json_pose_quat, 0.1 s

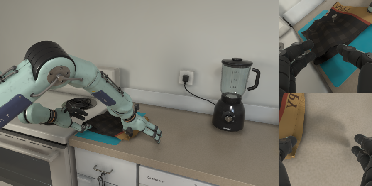R 749 -529 32, 61 -15 -78, -8 -99 13, 129, tips 0 -77 177, 15 75 178, -15 75 178. L 707 -225 69, 84 -34 -43, -51 -78 -37, 50, tips 0 37 177, 15 -35 178, -15 -36 178. Camera -138 -862 569, 88 35 -32, 38 -93 1
{"right": {"position": [0.749, -0.529, 0.032], "rotation": [0.072, 0.944, -0.016, 0.322], "gripper": 0.129, "thumb": [0.000, -0.077, 0.177], "index": [0.015, 0.075, 0.178], "middle": [-0.015, 0.075, 0.178]}, "left": {"position": [0.707, -0.225, 0.069], "rotation": [0.010, -0.778, 0.333, -0.532], "gripper": 0.050, "thumb": [0.000, 0.037, 0.177], "index": [0.015, -0.035, 0.178], "middle": [-0.015, -0.036, 0.178]}}

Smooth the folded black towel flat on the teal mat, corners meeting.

{"right": {"position": [0.749, -0.530, 0.031], "rotation": [0.075, 0.944, -0.014, 0.321], "gripper": 0.130, "middle": [-0.015, 0.076, 0.178]}, "left": {"position": [0.738, -0.229, 0.072], "rotation": [0.018, -0.788, 0.335, -0.516], "thumb": [0.000, 0.037, 0.176], "middle": [-0.015, -0.035, 0.178]}}
